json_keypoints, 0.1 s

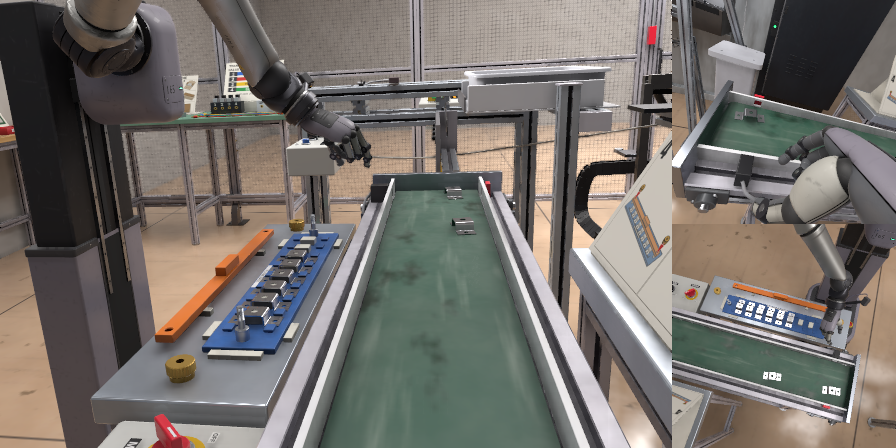R 475 -72 974, 20 44 -88, 90 -43 0, 28, tips 13 12 104, 13 67 105, 6 37 62, -9 34 55. Base. Camera 619 -1078 1138, -17 95 -26, 99 16 -5
{"arm": {"points": [450.8, -124.7, 1079.3, 453.9, -62.2, 974.2, 496.9, -82.6, 974.1], "thumb": [12.6, 11.7, 104.3], "index": [12.9, 66.9, 105.3], "middle": [5.6, 36.9, 62.1], "ring": [-8.6, 33.9, 55.3]}, "base": [0.0, 0.0, 0.000]}

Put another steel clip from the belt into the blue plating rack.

{"arm": {"points": [451.1, -125.8, 1078.9, 454.3, -63.0, 974.0, 497.0, -83.3, 973.8], "thumb": [12.6, 11.5, 104.3], "index": [12.8, 67.5, 105.3], "middle": [5.6, 36.6, 61.4], "ring": [-8.6, 33.9, 55.4]}, "base": [0.0, 23.7, -0.001]}
